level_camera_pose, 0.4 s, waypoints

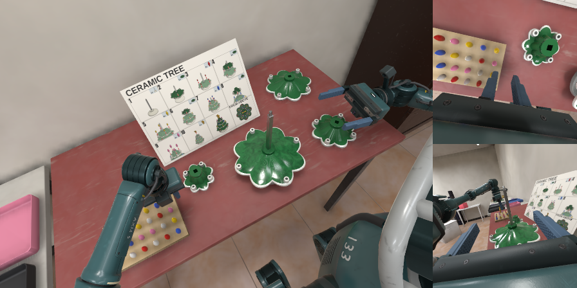R 254 521 434, -96 -10 -27, -27 0 96, 110. L -222 604 240, -3 99 10, 91 -1 42, 28. Base. Camera 1518, -12 82 56, 99 15 0
R564630359404490473473500596110 L444651310497599510591499542028 B500500500

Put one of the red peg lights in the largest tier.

L433658306500600500590500544028
